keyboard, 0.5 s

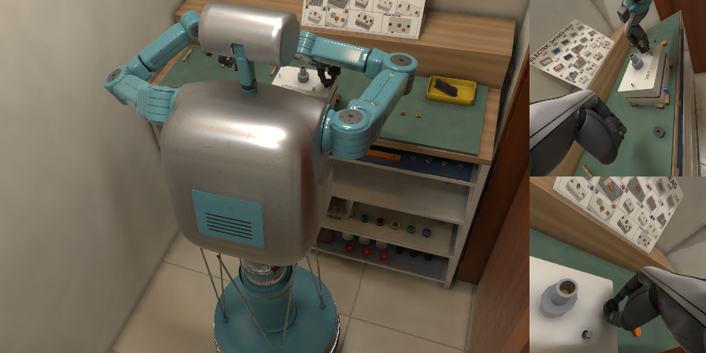R 103 1054 1334, 0 100 1, 80 0 61, 6, tips 11 32 124, 16 60 125, 7 45 63. L -204 1020 1403, 0 100 0, -87 0 -49, 0, tips 21 -44 80, 17 -48 125, 7 -43 75. Base. Camera 1984, -8 74 66, 99 10 0

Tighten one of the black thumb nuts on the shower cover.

R> a1 f1 z3 thumb -6 -16 4 index -2 13 4
